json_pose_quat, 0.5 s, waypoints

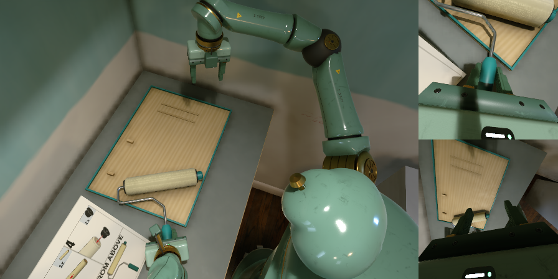R 562 -312 302, 0 0 -100, -75 -66 0, 70. L 454 79 31, 43 -49 -76, -75 -66 0, 31. Base. Camera 271 217 911, 24 -48 -84, -86 -51 5
{"right": {"position": [0.562, -0.312, 0.302], "rotation": [0.000, 0.912, -0.411, -0.001], "gripper": 0.070}, "left": {"position": [0.454, 0.079, 0.031], "rotation": [0.142, 0.855, -0.385, 0.317], "gripper": 0.031}, "base": [0.000, 0.000, 0.000]}

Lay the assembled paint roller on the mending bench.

{"left": {"position": [0.454, 0.079, 0.027], "rotation": [0.147, 0.851, -0.383, 0.328], "gripper": 0.021}}
